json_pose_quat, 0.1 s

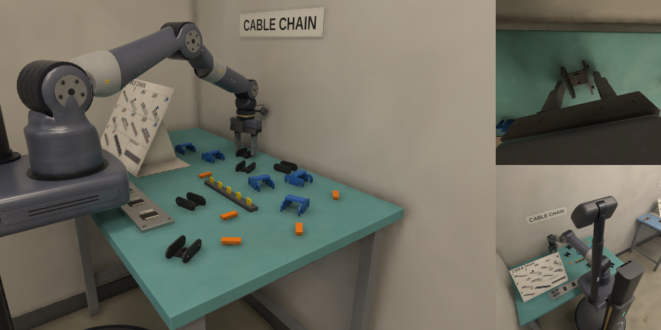R 686 185 24, 0 0 -100, 30 -95 0, 58. Base. Camera -74 -835 414, 57 75 -33, 80 -60 1
{"arm": {"position": [0.686, 0.185, 0.024], "rotation": [0.000, -0.989, -0.151, 0.000], "gripper": 0.058}, "base": [0.000, 0.000, 0.000]}

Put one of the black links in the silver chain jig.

{"arm": {"position": [0.686, 0.184, 0.022]}}
